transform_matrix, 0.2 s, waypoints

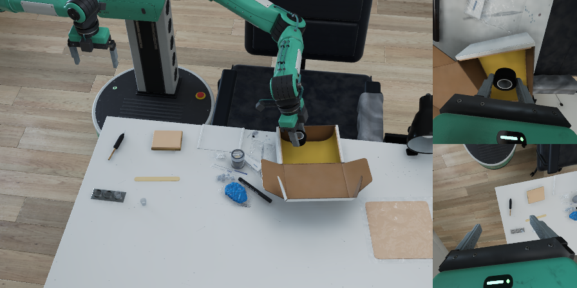R 575 49 336, 0 0 -100, 0 100 0, 110. L 598 680 103, 7 27 -96, -97 22 -1, 49. Camera 1870 674 1585, -63 -13 -77, -16 99 -4
right matrix: -1.000 0.000 -0.001 0.575 0.000 1.000 -0.002 0.049 0.001 -0.002 -1.000 0.336; gripper: 0.110
left matrix: -0.212 -0.975 0.067 0.598 -0.937 0.222 0.269 0.680 -0.278 -0.006 -0.961 0.103; gripper: 0.049

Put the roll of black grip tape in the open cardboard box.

right matrix: -1.000 0.000 -0.001 0.576 0.000 1.000 -0.001 0.049 0.001 -0.001 -1.000 0.336
left matrix: -0.213 -0.975 0.068 0.598 -0.937 0.223 0.270 0.681 -0.278 -0.006 -0.960 0.058; gripper: 0.039
